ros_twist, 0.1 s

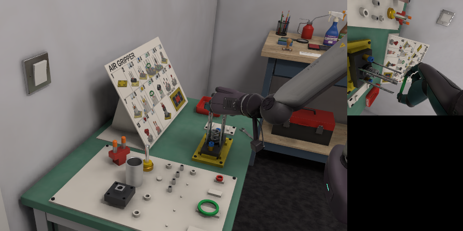R 489 -35 163, 25 -89 -37, 96 27 2, 29, tips 15 19 124, 15 80 125, 6 45 63, -10 42 56, -22 42 51. Base. Camera 344 881 588, 27 -85 -46, -94 -33 6

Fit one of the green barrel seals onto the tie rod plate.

twist: {linear: {x: 0.004, y: -0.009, z: -0.050}, angular: {x: 0.00, y: 0.00, z: 0.00}}
gripper: {position: 0.014}
thumb: {thumb_x: 0.000, thumb_y: 0.000, thumb_z: 0.000}
index: {index_x: 0.000, index_y: 0.000, index_z: 0.000}
middle: {middle_x: 0.000, middle_y: 0.000, middle_z: 0.000}
ring: {ring_x: 0.000, ring_y: 0.000, ring_z: 0.000}
little: {little_x: 0.000, little_y: 0.000, little_z: 0.000}
cmd_vel: {linear: {x: 0.000, y: 0.000}, angular: {z: 0.00}}
